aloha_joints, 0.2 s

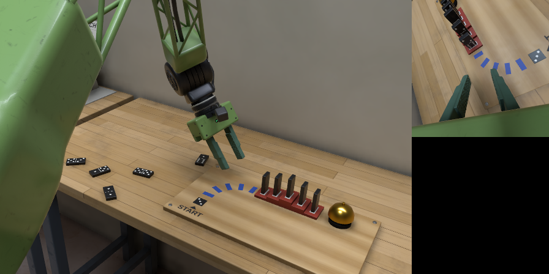R joints 14 53 98 -43 49 -18, 808 -314 60, -29 -46 -84, -64 74 -18, 42. Torso joints 687. Base. Camera -56 -223 579, 89 -2 -46, -1 -100 2
[0.243, 0.929, 1.707, -0.745, 0.864, -0.308, 0.41, 0.687, 0.000, 0.000, 0.000]

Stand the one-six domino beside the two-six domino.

[0.275, 0.885, 1.745, -0.543, 0.606, -0.271, 0.41, 0.687, 0.000, 0.000, 0.000]
